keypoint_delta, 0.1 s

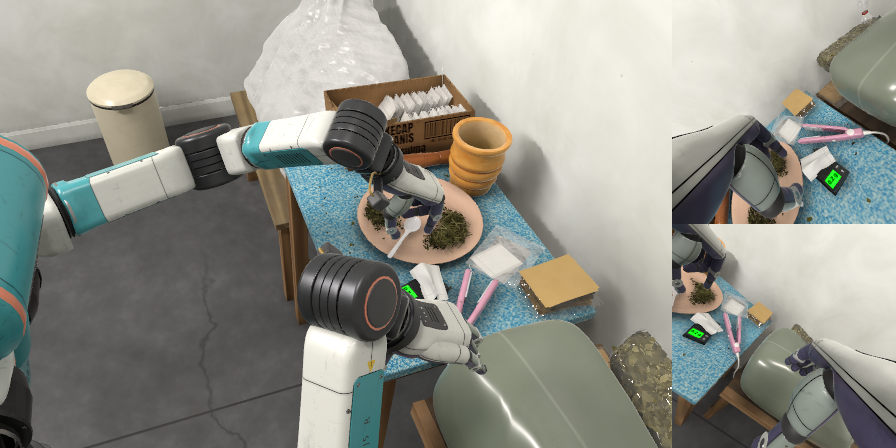R 113 587 334, 0 100 0, 95 0 31, 93, tips 15 -10 122, 21 103 119, 4 105 123, -13 105 119, -28 101 98. L 132 630 590, -2 100 -1, -97 -3 -26, 21, tips 15 -20 122, 15 -75 123, 6 -36 86, -8 -32 78, -18 -32 70. Camera 1506, 1 72 69, 100 -1 0

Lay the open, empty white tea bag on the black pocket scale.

done
